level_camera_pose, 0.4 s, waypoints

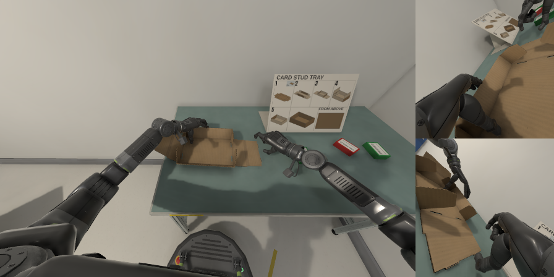R 247 515 421, -29 80 53, -56 -59 58, 41, tips 15 9 117, 15 85 118, 6 44 74, -10 40 66, -22 39 59. L -50 536 508, 27 94 23, -70 35 -62, 96, tips 17 12 123, 19 -107 123, 4 -106 125, -13 -107 121, -28 -104 102. Base. Head 6 46. Camera 571, 0 75 66, 100 1 0
R562629355471580553444441558041t500500500i500500500m500500500r500500500l500500500 L488634377527594523430535438096t500500500i500500500m500500500r500500500l500500500 B500500500 E500500

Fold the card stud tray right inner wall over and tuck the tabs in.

R562632355472580553444441558041r500500499l501499501 L489638375530593519420536451096t496500499i503502501
